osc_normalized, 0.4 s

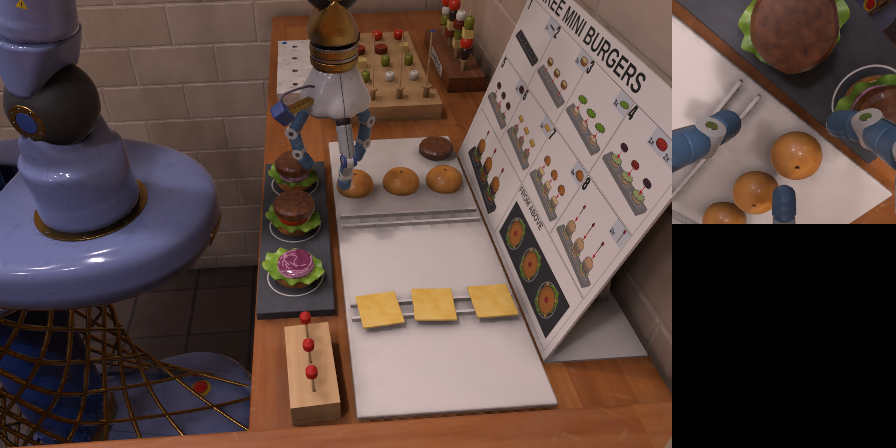R 420 43 985, 0 -1 -100, -35 93 -1, 66, tips 0 -41 147, 35 20 147, -35 21 147. Base. Camera 494 -612 1435, -9 76 -65, 99 10 -2

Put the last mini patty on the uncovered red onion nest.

[0.387, 0.403, -0.054, 0.009, 0.003, 0.185, 0.07, 0.000, 0.000, 0.000, 0.000, 0.000, 0.000, 0.000, 0.000, 0.000, 0.000, 0.000, 0.000]
